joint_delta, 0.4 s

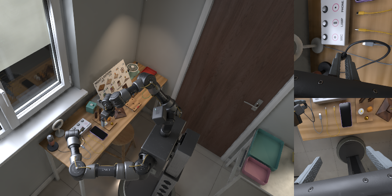R joints 142 -9 -114 85 -60 54 -172, 454 53 355, 0 0 -100, 0 -100 0, 110. L joints 85 35 -80 87 -71 -10 29, 652 208 113, 34 -27 -90, -87 27 -41, 12. Torso joints 636. Base. Camera -43 867 1744, 19 -63 -76, -88 -46 15

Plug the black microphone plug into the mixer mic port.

L486484537427506561574488 B500500500
